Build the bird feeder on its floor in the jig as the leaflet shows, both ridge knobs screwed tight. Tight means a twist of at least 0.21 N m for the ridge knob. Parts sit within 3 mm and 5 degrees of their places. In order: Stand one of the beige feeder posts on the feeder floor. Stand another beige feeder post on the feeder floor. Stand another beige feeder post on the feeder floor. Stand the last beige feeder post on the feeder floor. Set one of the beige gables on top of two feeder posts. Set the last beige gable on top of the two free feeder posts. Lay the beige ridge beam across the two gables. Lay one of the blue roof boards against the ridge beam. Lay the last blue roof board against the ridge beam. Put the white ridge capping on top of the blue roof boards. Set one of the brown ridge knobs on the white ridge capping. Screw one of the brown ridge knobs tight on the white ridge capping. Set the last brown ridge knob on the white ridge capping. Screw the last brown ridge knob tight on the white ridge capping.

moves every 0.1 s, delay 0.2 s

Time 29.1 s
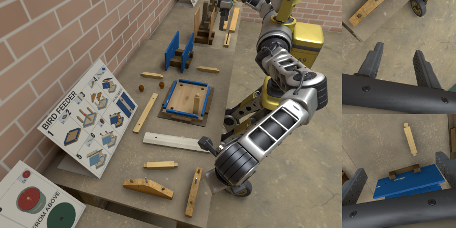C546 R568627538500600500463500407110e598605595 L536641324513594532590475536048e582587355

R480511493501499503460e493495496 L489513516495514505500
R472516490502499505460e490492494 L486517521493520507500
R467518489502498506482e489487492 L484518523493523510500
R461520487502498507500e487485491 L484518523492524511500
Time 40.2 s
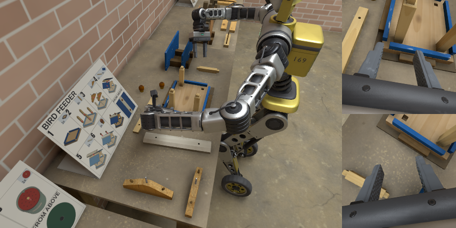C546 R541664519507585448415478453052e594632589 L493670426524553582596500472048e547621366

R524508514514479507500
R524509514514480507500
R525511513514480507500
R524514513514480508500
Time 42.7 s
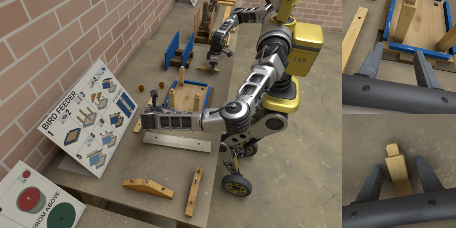C546 R562697531500600500475500403052e602637591 L493670426524553581596500472048e547621366

hold
R500499500
R500495500
R500489500
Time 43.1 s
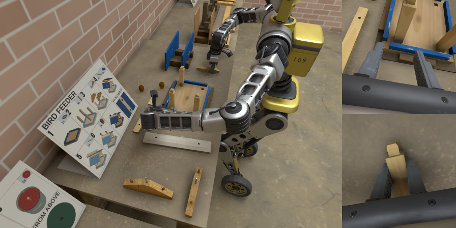C546 R562697531500600500475500403023e602637591 L493670426524553581596500472048e547621366

R500482500
R500478500
R500484500
hold
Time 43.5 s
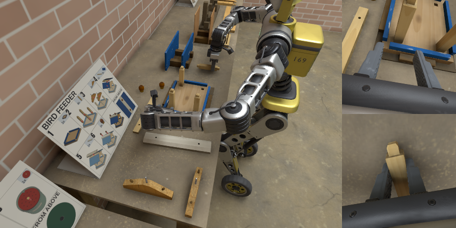C546 R562691531500600500475500403023e602635592 L493670426524553581596500472048e547621366

hold
hold
R498495491494504497500
R495489482489509494500
R494486479486512492500
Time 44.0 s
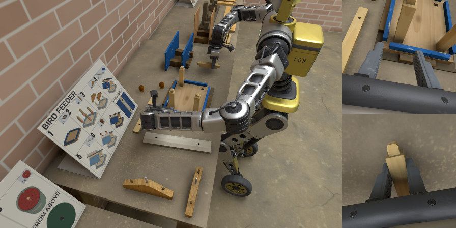C546 R562688531500600500475500403023e601634592 L493670426524553581596500472048e547621366

R494486479485512492500
R494487479484512492500
R494487479484513491500
R494487481485513491500
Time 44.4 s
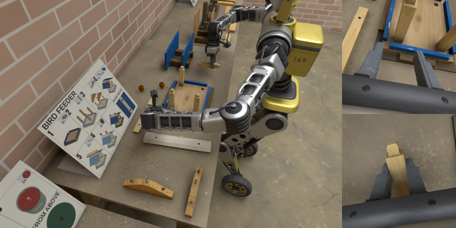C546 R560682523509598480459485410023e599635591 L493670426524553581596500472048e547621366

R494487482485512492500
R494488482484512492500
R494487481484513491500
R494487481485513491500
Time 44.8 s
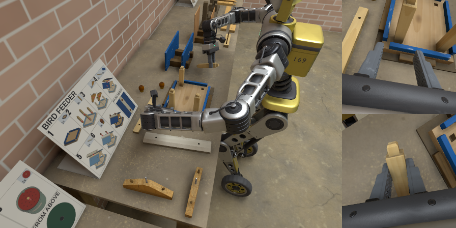C546 R557677514516588455440473425023e599637590 L493670426524553581596500472048e547621366

R493487482485513492500
R493487483484513492500
R493488483484512491500
R493488483485512491500
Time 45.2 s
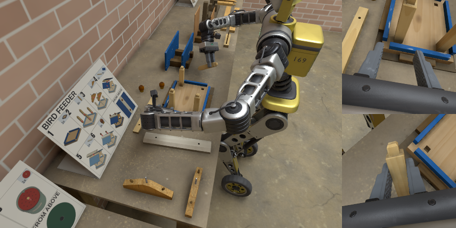C546 R554671506515573433423467446023e601641588 L493670426524553581596500472048e547621366

R492487483485513492500
R492487483485513492500
R492487483484513491500
R492488483484512491500
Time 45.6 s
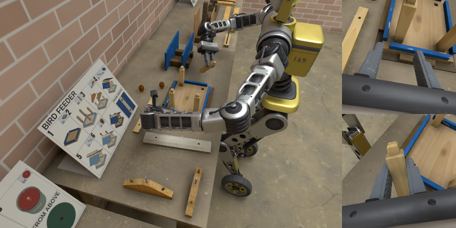C546 R551665498509553416410468470023e604646587 L493670426524553581596500472048e547621366

R491488483485512492500
R490488482485513492500
R490489481485513491500
R489494481484513491500
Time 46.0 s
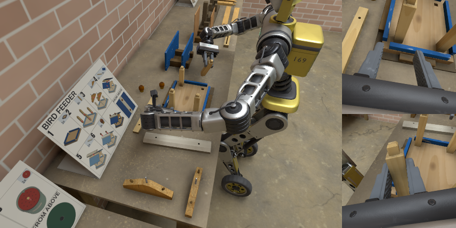C546 R547660491497531405403477495023e607652584 L493670426524553581596500472048e547621366

R489500481485513492500
R492508487486512493500
R495514493488509494500
R497517497493506496500
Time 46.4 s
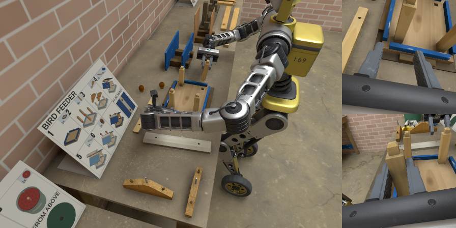C546 R542657482481510402402492518023e611661578 L493670426524553581596500472048e547621366

R499516499
R501509500
hold
R500500500
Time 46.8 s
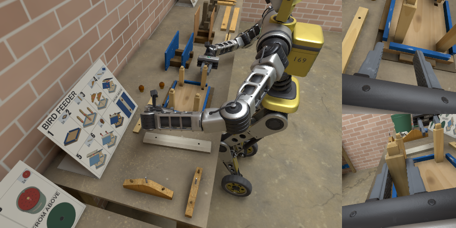C546 R541664480472500404404500528023e617667573 L493670426524553581596500472048e547621366

hold
hold
R499501500
R499503501
R500505501
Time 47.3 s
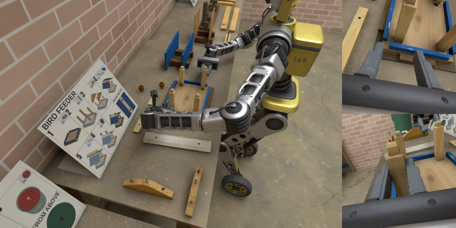C546 R541665480472500404404500528023e617668573 L493670426524553581596500472048e547621366

R500505500
R500505500
R500506500
R500507500
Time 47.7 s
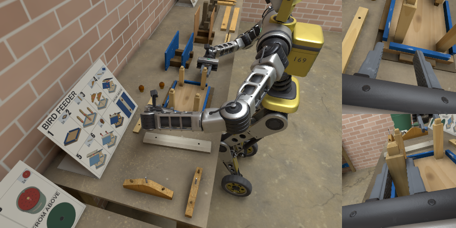C546 R541667481472500404404500528023e617668572 L493670426524553581596500472048e547621366

R500508500
R500506500
R499503500
hold
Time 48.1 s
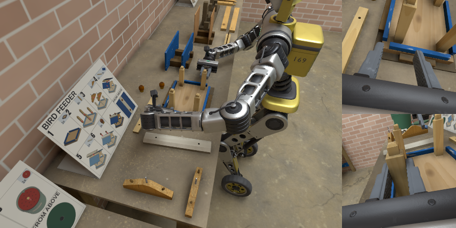C546 R541670481472500404404500528023e618669571 L493670426524553581596500472048e547621366

hold
R500502500501500500525
hold
hold
hold
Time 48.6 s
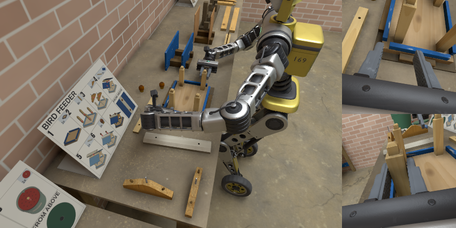C546 R541670481472501404404500528041e618669571 L493670426524553581596500472048e547621366

R501500505 L499499494499497500508
R504500513 L498496484497493499500
R507499521 L497494472495489497500
R508500527 L495493464493484495500
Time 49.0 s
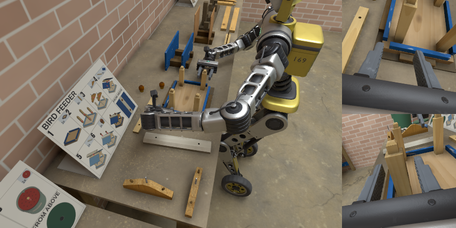C546 R541670481472501404404500528048e618669571 L493670425523553582596500473050e548621366

R509500529 L494492460491481495500
R510500529 L495492459490480495500
R510500526 L495493460490479494500
R509500523 L495494461490479494500
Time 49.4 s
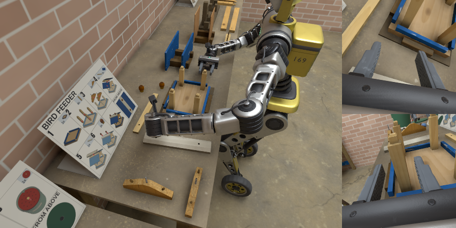C546 R544670493472501404404500528048e625666576 L491667410508561579600492496056e555614360

R507500516 L496494461490479494500
R504500507 L496494461490479494500
R501500501 L496494461489479494500
L496494461489479494500e514492496
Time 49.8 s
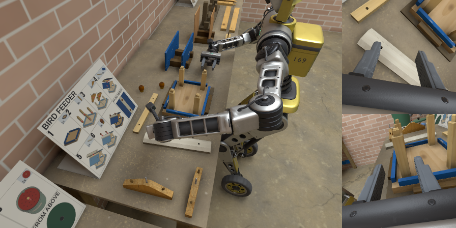C546 R548670503472501404404500528048e631663580 L489664393490572568594485530056e564605356

L496494461490479495500e511493497
L495494460490479495500
L496496459489479494500
L496496458490479494500
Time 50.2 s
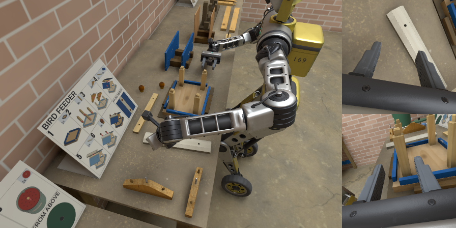C546 R548670503472501404404500528048e631663580 L487661375477583550578485561056e570601354

L496498457490479494500
L496499455490479494500
L495505458490480495500
L493515465491482495500
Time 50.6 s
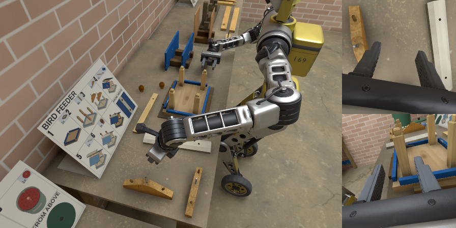C546 R548670503472501404404500528048e631663580 L485660357472592528553490584056e570598355

L492523477493486496500
L492527491496492498500
L494521499
L497511500499500500500
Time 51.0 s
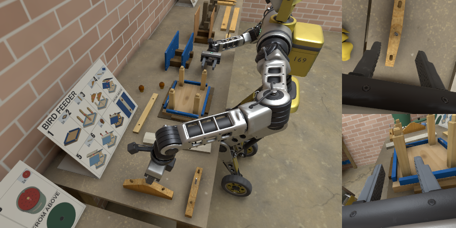C546 R548670503472501404404500528048e631663580 L482665341475596509528498596056e565602356

hold
L500500501
hold
L499505501
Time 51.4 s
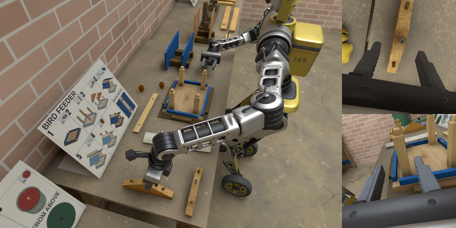C546 R548670503472501404404500528048e631663580 L481671341475597507525500597056e563605356

L496515501
L493524502
L492528502
L494527502
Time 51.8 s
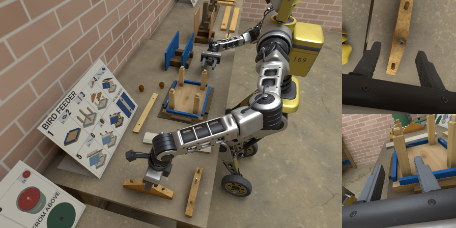C546 R548670503472501404404500528048e631663580 L480674341475596507526500597056e562606357

L495523502
L495518502
L496514502
L498509501
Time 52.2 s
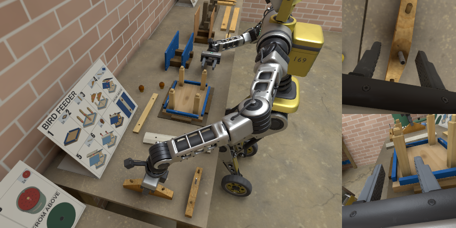C546 R548670503472501404404500528048e631663580 L477686342475597507526500597056e557613359

hold
hold
L500500500500500500460
L500500500500500500460
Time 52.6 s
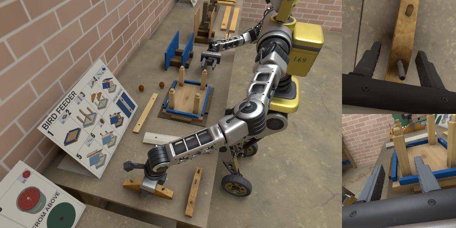C546 R548670503472501404404500528048e631663580 L476690343475596507526500597056e556616360

L500500500500500500460
L500500501500500500477
L500499500
L500495500
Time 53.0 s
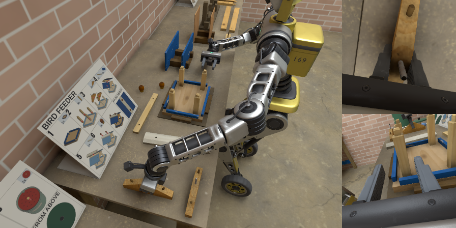C546 R548670503472501404404500528048e631663580 L476690343475596507526500597024e556616360

L500488500
L500480500
L500476499
L500484500
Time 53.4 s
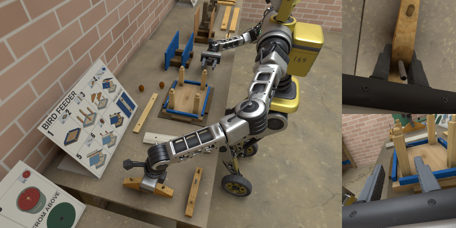C546 R548670503472501404404500528048e631663580 L476686343475597507526500597024e556614360

hold
hold
hold
L504494512498507499500
L509489525495516498500
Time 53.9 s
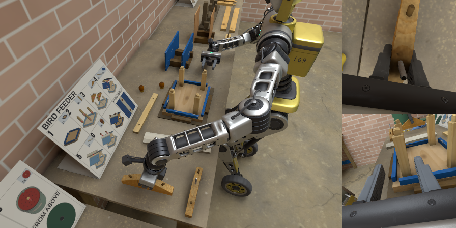C546 R548670503472501404404500528048e631663580 L476681343475596507526500597024e557612359

L512484533493524498500
L514482537493529497500
L515481539493532496500
L516481539493534495500
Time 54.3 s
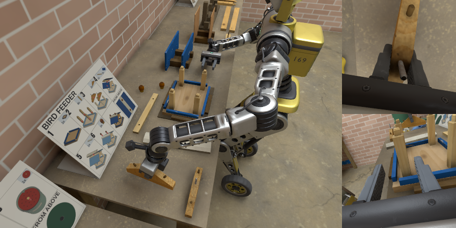C546 R548670503472501404404500528048e631663580 L479677352478597505546506588024e561607357

L515482539493535495500
L514483538494535495500
L514484536495535495500
L514484535496536495500
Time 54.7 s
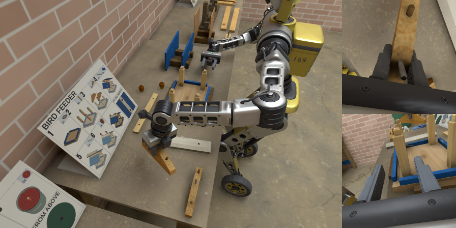C546 R548670503472501404404500528048e631663580 L486669369487599503584510553024e564603356

L513484535497536495500
L513485535497535494500
L513485535498535494500
L514485534499535494500
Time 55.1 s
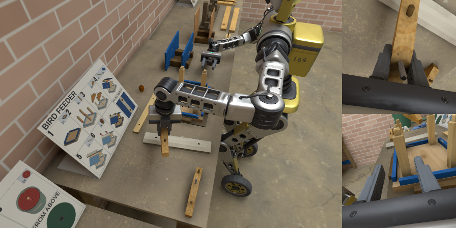C546 R548670503472501404404500528048e631663580 L492662385495600501600505500024e561605357

L514485534500535493500
L513485534500535493500e478516513
L513485535501535494500
L514485535502535493500
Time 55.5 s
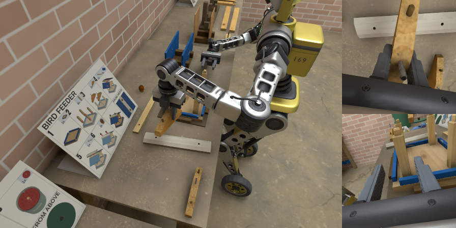C546 R548670503472501404404500528048e631663580 L498655400504600499586496449024e554613361

L515486535502534493500e476501518
L515486536503534493500e479488515
L515485539504533493500e477484519
L515487541505533492500e476484522
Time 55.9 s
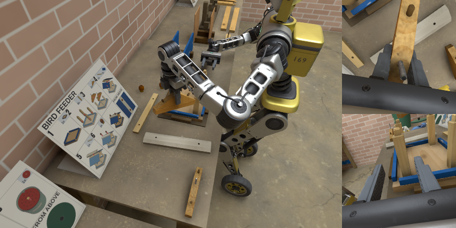C546 R548670503472501404404500528048e631663580 L504649416513599496546490412024e544617368

L515491540505530493500e478486522
L514496536505526494500e481490521
Re500499501 L511506527504521495500e487493516
L507516518504516496500e494496509
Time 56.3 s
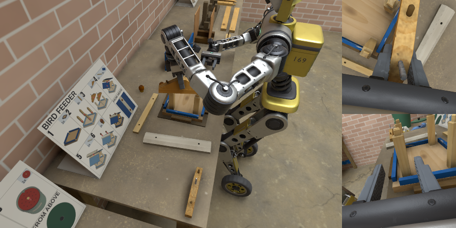C546 R548670503472501404404500528048e631663580 L511643433521598493497494400024e534610377

L503518508502509498500e498500503
L500515502501503499500
L500509501
L500503500
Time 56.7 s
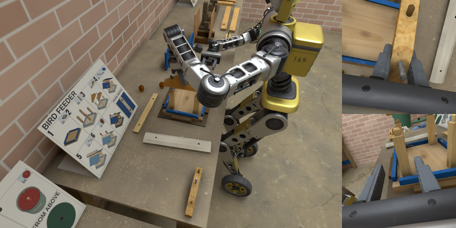C546 R548670503472501404404500528048e631663580 L514648442525596492472499404024e530608382

hold
hold
L500501499500500501500
L501502498
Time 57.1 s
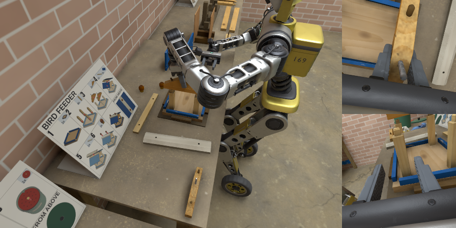C546 R548670503472501404404500528048e631663580 L514651442526596492472500404024e531609381

L501502499
hold
L500502500
L500503500
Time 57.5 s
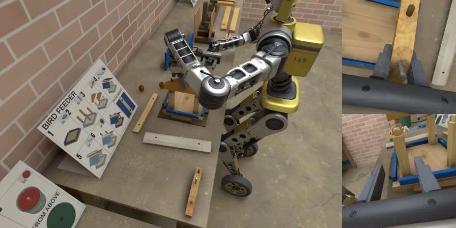C546 R548670503472501404404500528048e631663580 L515652441525597492472500404024e531609381

L500504500
L500505500
L500507499
L500508499
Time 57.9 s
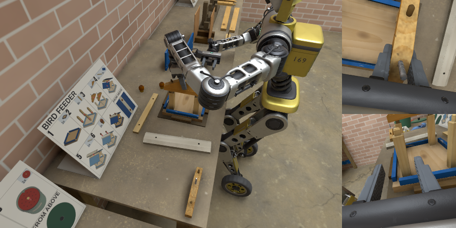C546 R548670503472501404404500528048e631663580 L515653441525597492472500404024e531610381

L500506500
hold
L500502500
hold
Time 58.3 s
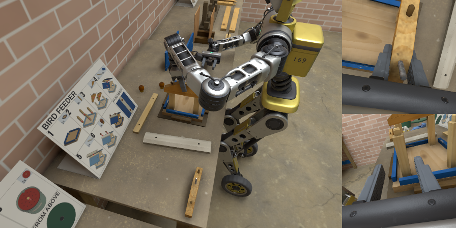C546 R548670503472501404404500528048e631663580 L515656441525597492472500404024e531611380

hold
L500502500500500500524
hold
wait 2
L498494500
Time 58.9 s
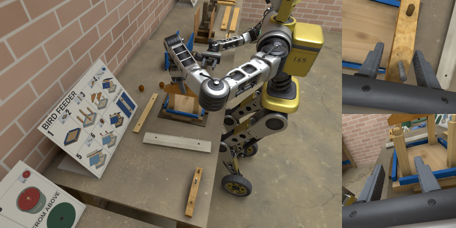C546 R548670503472501404404500528048e631663580 L515656441525596492472500404048e531611380

L495483502
L493472503
L491464503e495480508
L499467503500498501500e499473504
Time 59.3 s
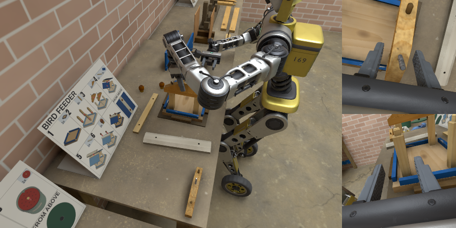C546 R548670503472501404404500528048e631663580 L513651442525597493472500404048e531610381

L513478501499494501500e504481497
L529493498499488501500
L541507496501484502500
L546516491503480502508
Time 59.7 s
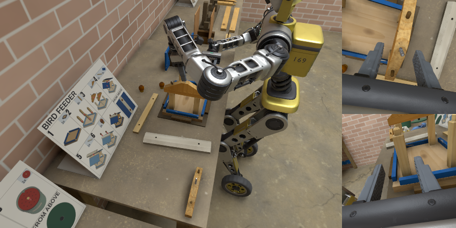C546 R548670503472501404404500528048e631663580 L516639442524597493478499402048e530602382

L544518484504477502500
L538517476506476500500
L529516468509475498500
L518514460509475497500
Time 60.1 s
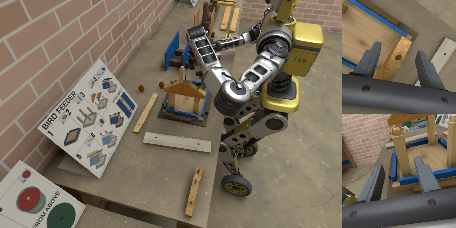C546 R548670503472501404404500528048e631663580 L535646437521598505509503400056e542605369

L507511455508476496500e578512474
L499508452506477495500e568511484
L493506450504477495500e553508493
L490505450501477495500
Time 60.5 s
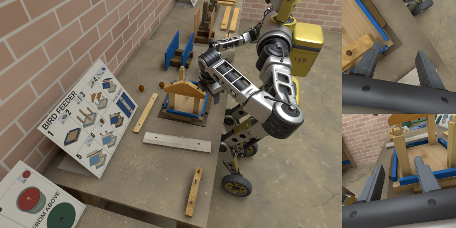C546 R548670503472501404404500528048e631663580 L541651419520595526546514412056e574610353

L487504450499476495500
L485503449497477496500
L483503447494479498500e508499501
L481502447493484499500e502500500
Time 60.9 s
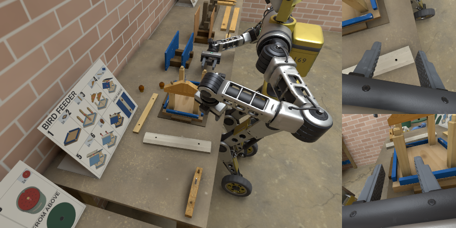C546 R548670503472501404404500528048e631663580 L537653397516593535575512435056e593612351

L481502448492490501500e495499500
L481503448490492502500
L480504448488492503500
L481506448486491503500
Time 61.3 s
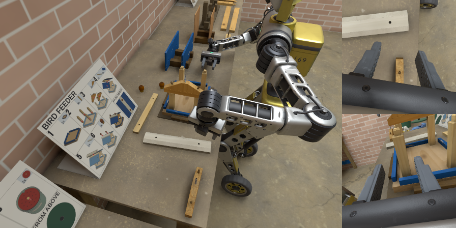C546 R548670503472501404404500528048e631663580 L530654376510595530587506451056e595612351

L482509448484489504500e493496500
L485514453485490504500e495499499
L490519462488493503500e496500499
L494524473492496501500e497500499
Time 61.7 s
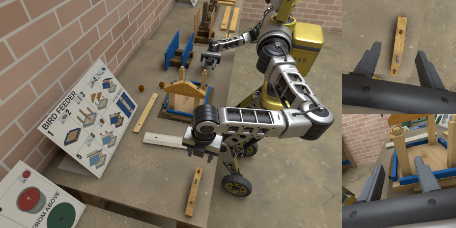C546 R548670503472501404404500528048e631663580 L522657353503599512593502464056e593609351

L497527486e498501499
L499522495499500501500
L500510499
hold
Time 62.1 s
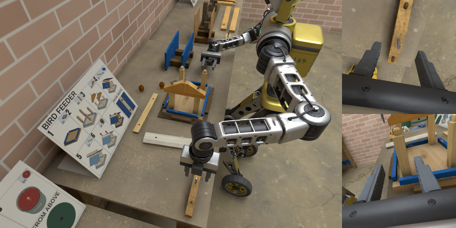C546 R548670503472501404404500528048e631663580 L520669341500600500596500471056e591610351

hold
L499511501
L499522500
L499528500
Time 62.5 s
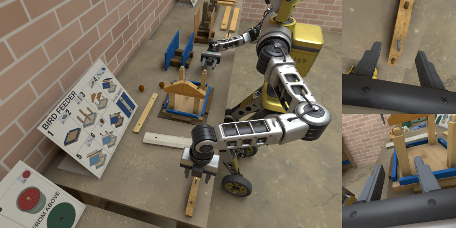C546 R548670503472501404404500528048e631663581 L520671341499600500596501470056e591610351

L499529500
L499526500
Re500499500 L500522500e495504500
L500517500e495504500
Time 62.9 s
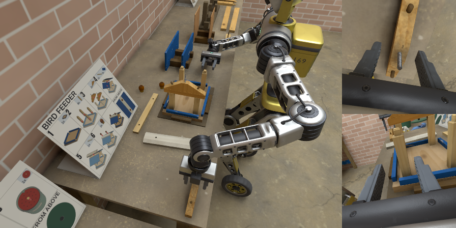C546 R548670503472501404404500528048e631663580 L520683341500600500596500470056e589610351

Re500499500 L499512500e496502500
L500506501e497500500
Le499501500
hold
